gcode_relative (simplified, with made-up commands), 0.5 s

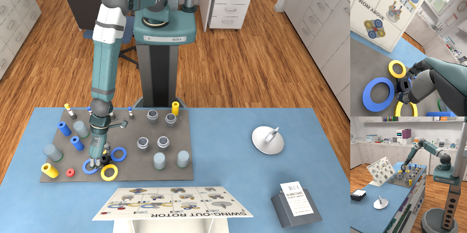R 690 -203 41, 0 0 -100, 94 -33 0, 52, tips 15 13 124, 21 81 125, 4 80 125. Base. Camera 1039 51 862, -56 5 -83, 2 100 4

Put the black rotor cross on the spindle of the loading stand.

G91 G1 X0.1 Y0.2 Z-6.5 A0.0 B0.0 C0.0 S47.0
M100 (thumb) -0.2 4.5 0.0
M100 (index) 0.1 -3.4 0.0
M100 (middle) 0.0 -2.9 0.3
